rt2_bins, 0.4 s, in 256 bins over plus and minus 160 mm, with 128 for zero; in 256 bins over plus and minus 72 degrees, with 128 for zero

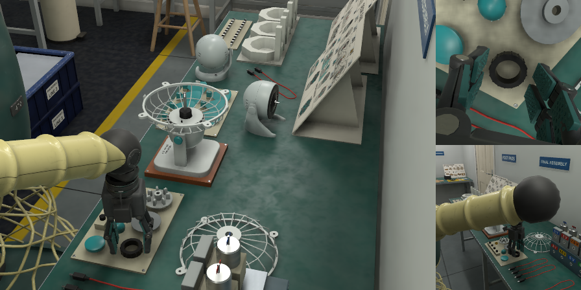R 550 -267 33, 0 0 -100, 98 18 0, 57. Base. Camera 858 -1042 844, -13 81 -57, 99 15 -1

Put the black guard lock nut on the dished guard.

0 127 128 119 128 128 128 124 128 128 128
